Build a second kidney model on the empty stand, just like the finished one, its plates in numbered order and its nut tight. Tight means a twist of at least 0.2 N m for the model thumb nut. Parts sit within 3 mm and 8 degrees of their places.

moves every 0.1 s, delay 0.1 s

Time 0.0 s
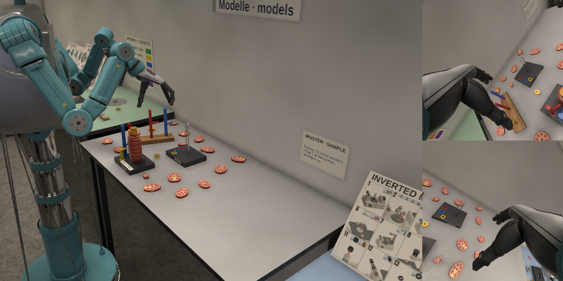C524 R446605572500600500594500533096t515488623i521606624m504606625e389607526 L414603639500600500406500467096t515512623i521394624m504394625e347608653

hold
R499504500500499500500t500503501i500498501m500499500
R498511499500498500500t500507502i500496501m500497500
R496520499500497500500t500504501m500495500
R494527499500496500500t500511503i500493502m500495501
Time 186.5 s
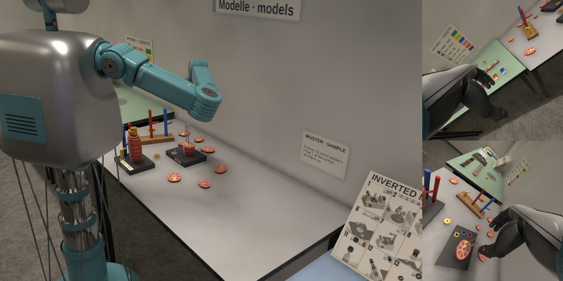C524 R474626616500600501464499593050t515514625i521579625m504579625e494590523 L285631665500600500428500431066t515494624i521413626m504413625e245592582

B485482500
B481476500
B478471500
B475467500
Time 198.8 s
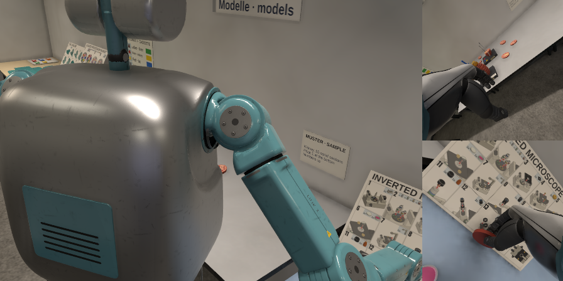C524 R627685429511599510577486562004t515535624i522554626m504556625e551615368 L371631529500600501428500431066t515494624i521413626m504413625e331592447

hold
R501497500 L500498500
R501491500e504488498 L500491500e505501500
R501482500e505478497 L500482500e507497500
R500476500e504474496 L500476500e507491501
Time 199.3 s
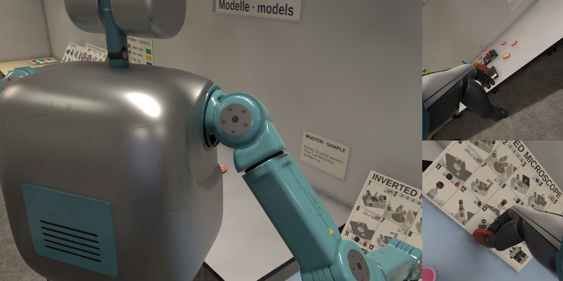C524 R627681429511599510577485562004t515535624i522554626m504556625e552610367 L371627529500600501428501431066t515494624i521413626m504413625e332592447

R499475499e502475496 L500475500e505488501
R500476500e502475497 L500476500e504486501
R500482500e503477500 L500481500e504485500
R500491500e503483501 L500490500e504491499
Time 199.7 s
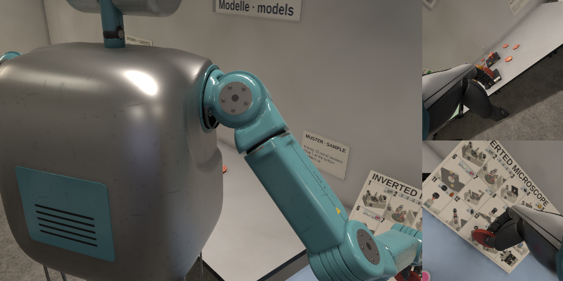C524 R627671429511599510577486562004t515535624i522554626m504556625e553600366 L371617529500600501428500431066t515494624i521413626m504413625e334586447

R500497500
hold
L500500500
hold
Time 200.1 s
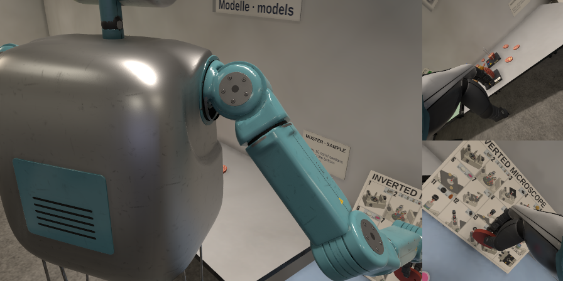C524 R627671429511599510577486562004t515535624i522554626m504556625e554598366 L371616529500600501428500431066t515494624i521413626m504413625e335585447

Rt502514496i499489496m501495498
R496499501500499500500
R491498504
R483496507500498500500
R477494509500497500500
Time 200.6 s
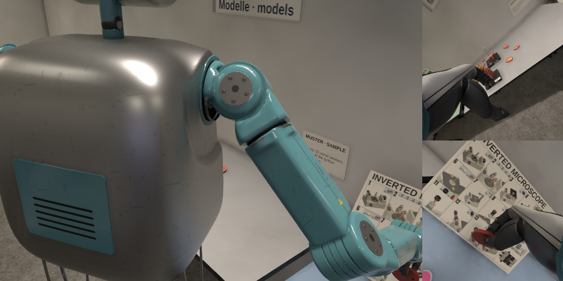C524 R625670430511599510576486563004t516535625i522553626m505555625e551599365 L371616529500600501428500431066t515494624i521413626m504413625e335585447

R471492511500496500500
R468489513501496500500
R465489515500496500500
R464491516500496500500
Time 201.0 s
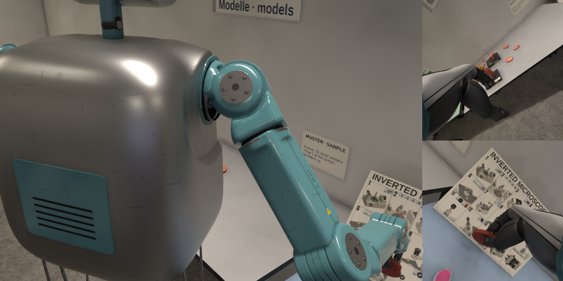C524 R612666435510599511573485567004t516535625i522553626m505555625e543602361 L371616529500600501428500431066t515494624i521413626m504413625e335585447

R464493517500496500500
R464495519500496501500
R465497521500495501500
R466500522500495500500
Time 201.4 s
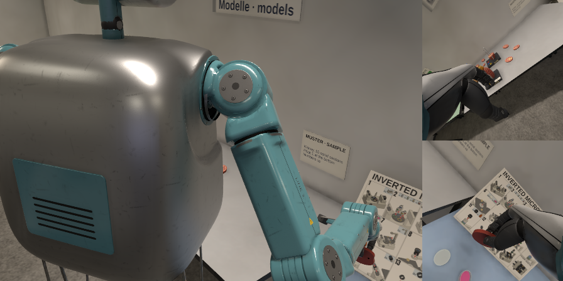C524 R597663443509599511569486571004t516535625i522553626m505555625e534606362 L371616529500600501428500431066t515494624i521413626m504413625e335585447

R467501522500496500500
R467501523501497500500
R467501524501496500500
R466501523500496500500
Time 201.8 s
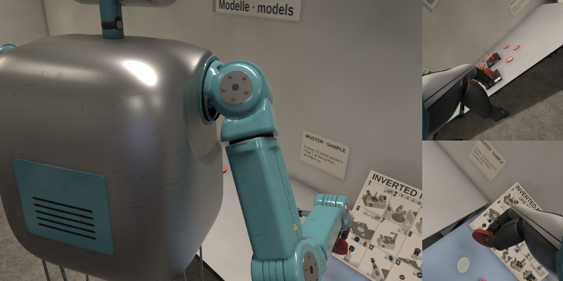C524 R582664452509599512564485575004t516535625i522553626m505555625e526611366 L371616529500600501428500431066t515494624i521413626m504413625e335585447

R467501523500496500500
R468501523500496501500t503515495i498490496
R468501523500496500500e493505510
R468501523500496500500e497503509
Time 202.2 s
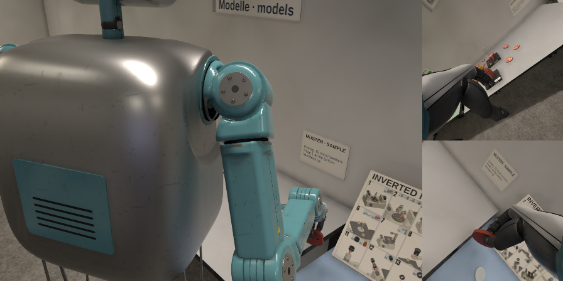C524 R568664462508599512560485579004t516535625i522553626m505555625e520614372 L371616529500600501428500431066t515494624i521413626m504413625e335585447

R468500523500496500500e501503509
R467500523500496501500e504503509
R467501522500496501500e502503510
R467500522500496500500e501504512
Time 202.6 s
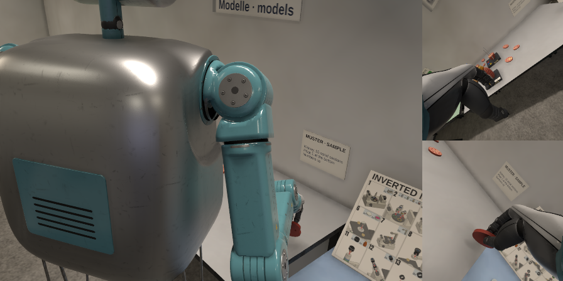C524 R554664472507599513555485582004t516535625i521553626m505555625e521616376 L371616529500600501428500431066t515494624i521413626m504413625e335585447

R467501521500497500500e500504513
R467501521501497500500e502504515
R467501522500496500500e500504516
R467501522500496500500e501504519
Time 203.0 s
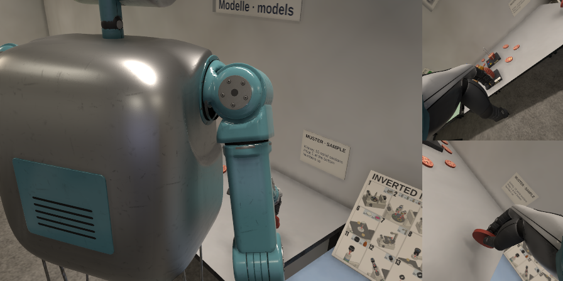C524 R540665481507599513551485585004t516535625i521553626m505555625e520617382 L371616529500600501428500431066t515494624i521413626m504413625e335585447

R466500523500496501500e505504521
R467500524500496501500e509503524
R468499524500496500500e510502526
R467500523500496500500e508501528
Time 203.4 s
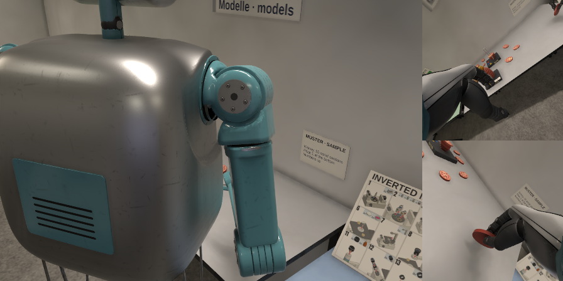C524 R526665491506599513546485587004t516535625i521553626m505555625e523619392 L371616529500600501428500431066t515494624i521413626m504413625e335585447

R467500523500496501500e507500529
R467500523500496501500e506499531
R467500523500496500500e504498532
R467501523500496500500e494499530
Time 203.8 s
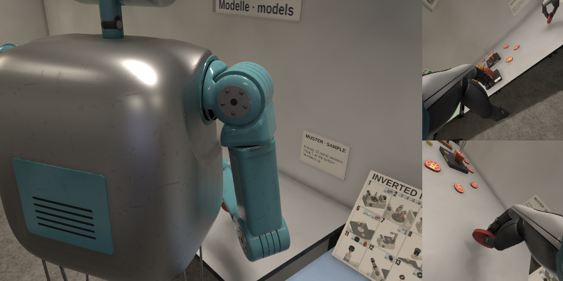C524 R512665501506599514541485590004t516535625i521553626m505555625e525619405 L371616529500600501428500431066t515494624i521413626m504413625e335585447

R467501523500496500500e485499527
R467501523500496501500
R470500521501496501500
R475500518501497500500
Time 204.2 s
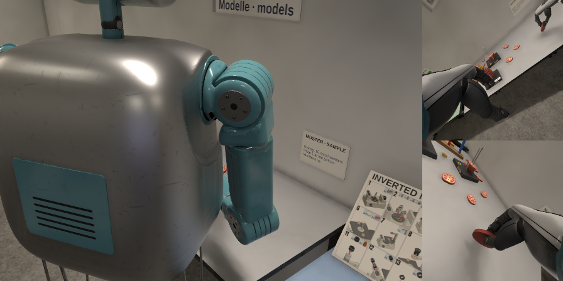C524 R498666511505599514536485592004t516535625i521553626m505555625e518618416 L371616529500600501428500431066t515494624i521413626m504413625e335585447

R481500513500498500500
R486500509
R492500505500499500500
R497500502
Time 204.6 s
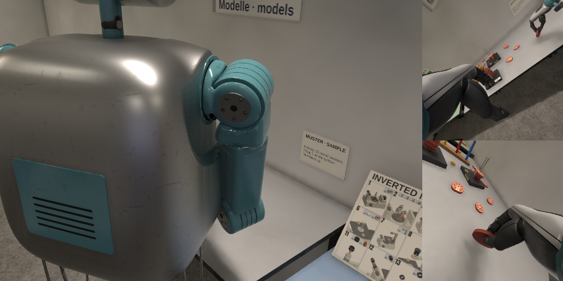C524 R491666516505599514534485593004t516535625i521553626m505555625e513617421 L371616529500600501428500431066t515494624i521413626m504413625e335585447

hold
hold
hold
B500503496
B500509488
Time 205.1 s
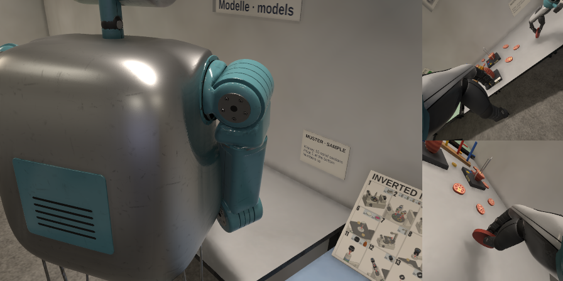C524 R490666516505599514534485593004t516535625i521553626m505555625e513617421 L371616530500600501428500431066t515494624i521413626m504413625e335585448

B500516480
B501522473
B501527466
B501532459
